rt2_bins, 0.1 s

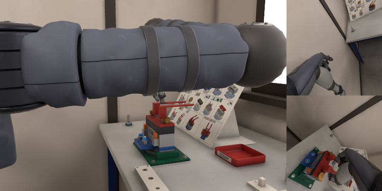R 555 -130 188, 26 -19 -95, 58 81 0, 16, tips 16 22 123, 17 64 123, 6 43 73, -10 40 65, -21 39 59. L 419 444 186, 0 0 -100, -100 0 0, 72, tips 15 12 123, 16 -105 124, 6 -44 74, -10 -40 66, -21 -39 60. Base. Camera -73 -542 308, 79 60 -15, 60 -80 0

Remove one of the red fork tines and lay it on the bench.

0 128 128 128 128 128 128 230 128 128 128 128 128 128 128 128 128 128 128 128 128 128 128 128 128 128 128 128 128 64 128 128 128 128 128 128 128 128 128 128 128 128 128 128 128 128 128 128
